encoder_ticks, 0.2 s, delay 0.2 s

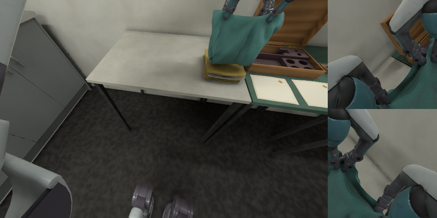R joints 137 48 -81 90 88 -70 15, 859 -203 264, 1 1 -100, 87 49 1, 4, tips 23 41 154, 32 65 155, 5 65 155. L joints 149 24 -96 91 79 -72 59, 840 -57 265, 0 -1 -100, -98 20 -1, 0, tips 23 -46 154, 31 -65 156, 7 -62 154. Torso joints 276. Base. Head 17 57. Camera 246 20 412, 52 16 -84, 29 -96 0
3607,2598,1124,3078,3051,1251,2216,4,23,41,154,32,65,155,5,65,155,3739,2325,954,3080,2949,1233,2717,0,23,-46,154,31,-65,156,7,-62,154,276,0,0,2048,2241,2695

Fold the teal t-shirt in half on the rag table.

3630,2607,1120,3112,3057,1240,2244,0,25,75,140,28,44,145,6,53,149,3755,2347,964,3117,2955,1218,2723,0,26,-79,140,28,-41,145,7,-54,149,275,0,0,2048,2241,2695
